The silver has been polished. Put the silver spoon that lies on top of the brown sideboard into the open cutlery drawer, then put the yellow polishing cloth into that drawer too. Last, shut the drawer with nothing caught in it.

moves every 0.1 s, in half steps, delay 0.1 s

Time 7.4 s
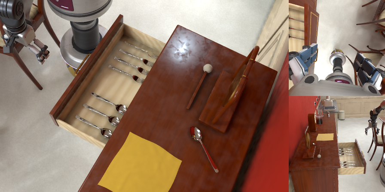C565 R410758408500600500411500546120e424652477

hold
R512498499498496499500
R529496498496490500500
R560490494491480500500
R589484492487468500500
R612480490483462499500
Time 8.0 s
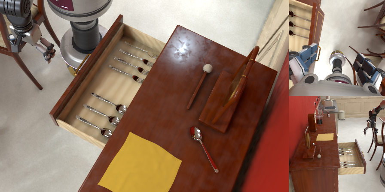C565 R418757407500600496407502538120e427650478

R619480490482460501500
R619480490482458501500
R619482490483458499500
R619480490481458498500
R619480490481458498500
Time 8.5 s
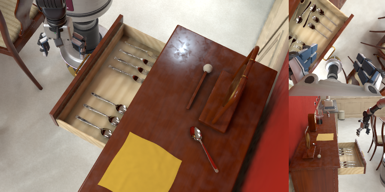C565 R447752405504598482400504503120e438645485

R620478488481458498500
R620480488483458499500
R620480488483460499500
R619480490483460499500
R600484493486464498500
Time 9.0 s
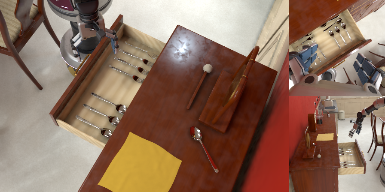C565 R476747402512594470405502468120e447644489

R576488493488472497500
R542494495495484498500
R517496497496494498500
hold
R500500500
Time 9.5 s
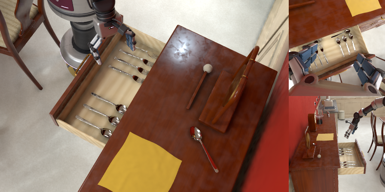C565 R490745401518592466412499452120e452644489

hold
R503500497500500500495
R514498489496494498500
R530494476492486499482
R557490458483476499500
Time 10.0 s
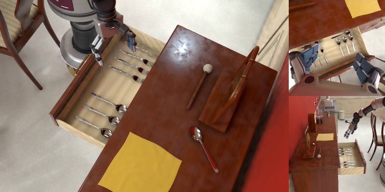C565 R491744400520591465413499450114e452645489

R577484443477468498476
R589482435472464498500
R591482431470464498479
R592482432470464498500
R592482432469464497477
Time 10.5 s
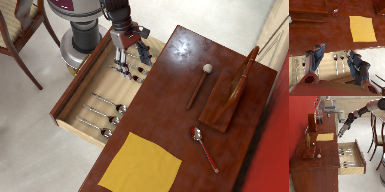C565 R510741385532583454430488430080e458650483

R592482434469466497500
R590484433466468498478
R592486432464472497500
R591488431462474496476
R592488432462476496500
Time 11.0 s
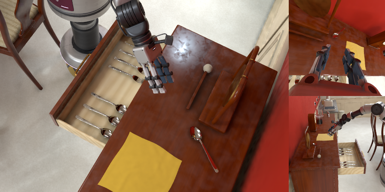C565 R533737369547568444450468419045e466661473

R592488432460476497478
R592490432458478496500
R592490432456480495480
R591490431458482496500
R587490434460482495488
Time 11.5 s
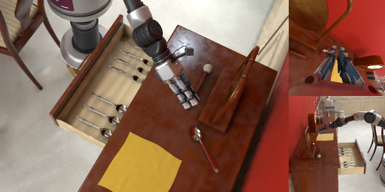C565 R555735353560546435464443426008e475679464

R571492446469486497500
R547494464477490496500
R524492482
R510496493495498498500
hold
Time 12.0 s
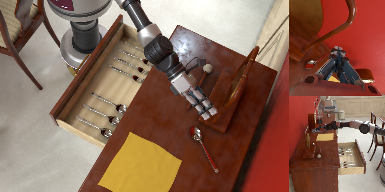C565 R567734344566533433469430436000e482705457

hold
hold
R498504499
R498516499e500516500
R500530500e500534500
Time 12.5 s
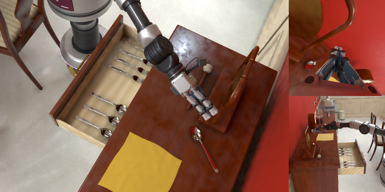C565 R568734344567532433469430436000e482707457

R500548500e500550500
R501554498e500554500
R500560500e501554498
R500558500e500552500
R500554500e500550500
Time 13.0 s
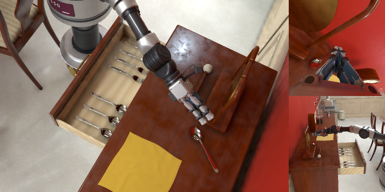C565 R568747344567532433469430436000e482718457

R500548500e500548500
R500546500e500546500
R500542500e500544500
R500542500e500544500
R500544500e500546500
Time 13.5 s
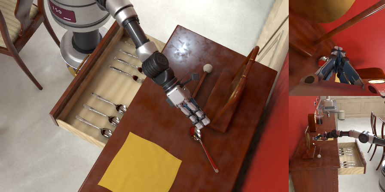C565 R568758344567532433469430436000e482730457

R500542500e500544500
R500530500e500538500
hold
hold
hold
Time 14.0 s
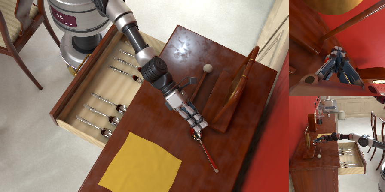C565 R568765344567532433469430436000e482739457

R500504500
hold
hold
R498506499
R497514497
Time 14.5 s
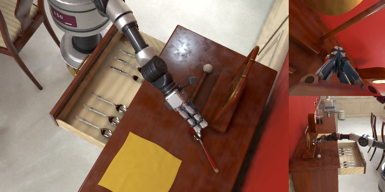C565 R568765344567532433469430436000e482739457

R494524493
R494528493500502500500
R495526496
R498522499
R500516500
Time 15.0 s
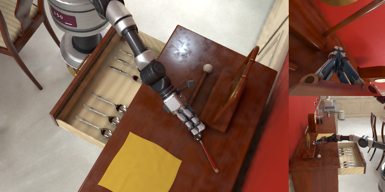C565 R566771342566532432468430436000e482742456

R500510500
hold
R502502501
hold
hold
R500502500
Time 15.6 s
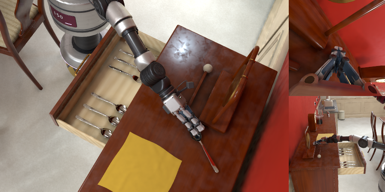C565 R567773343566532432468430436000e482743456

hold
hold
R500504500
R497506501502500501500
R495506502503500503500
R491506505506500507500
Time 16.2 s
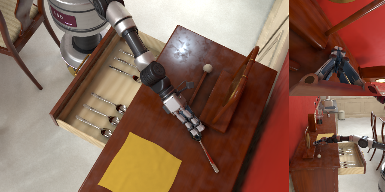C565 R566773343566532432468430436000e482743456

R483504508511500509500
R475504511514502513500
R473504512514502513500
R473504512514502513500
R465504515518504515500
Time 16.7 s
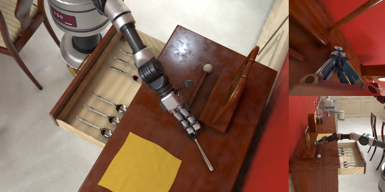C565 R562773345563542435474433431000e480735457

R457504518519504517500
R448504523519504517500
R445504524519504517500
R445504525520506518500
R445504525520506518500
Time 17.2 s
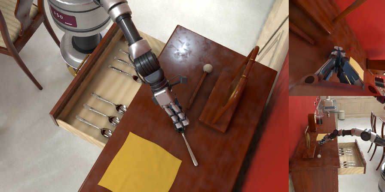C565 R551773349554560440480440422000e477723458

R445504525519506515500
R443504524518504515500
R443504524514504513500
R442504526513506510500
R443504529510506507500
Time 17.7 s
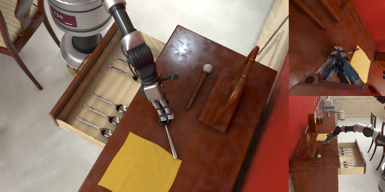C565 R538773355542574448484450415000e473713461

R444504527508506506500
R455504521
R469500515
R486492507503502499500
R495478502503506497510
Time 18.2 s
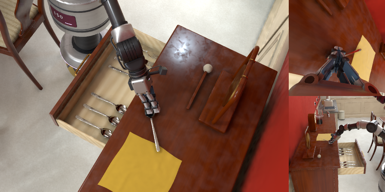C565 R526773361537579451482454413000e467703465

R503460497507510490507
R510450493509516484517
R515456487517524477500
R521470483522530471526
R524482480524534467500
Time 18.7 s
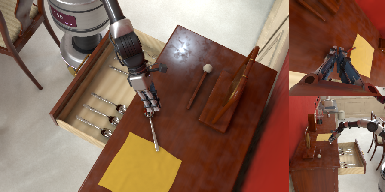C565 R526765361540578452469463413010e466702465

R524484480521532468518
R520486485518526475500
R514490489513518482500
R507496494
hold
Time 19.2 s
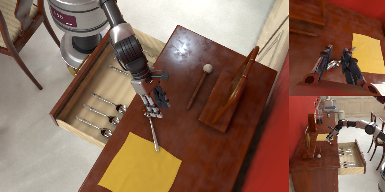C565 R531761357546577455442488419036e468710460

hold
R500500500500500500500
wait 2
R498500499501506498500
R495502498501514498500
R491502496502524496500
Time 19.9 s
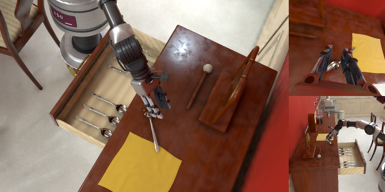C565 R531761356547576455440490420036e468710460

R489504495502532496500
R488504492502538495500
R485504493504538495500
R485506493504538495500
R485504493502538496500
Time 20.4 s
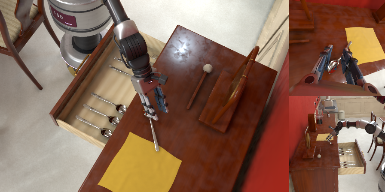C565 R529762355536576446421494439036e469706463

R485504493502538496500
R485504493504538495500
R486508492504536495500
R491514491502530496500
R493522490501520498500
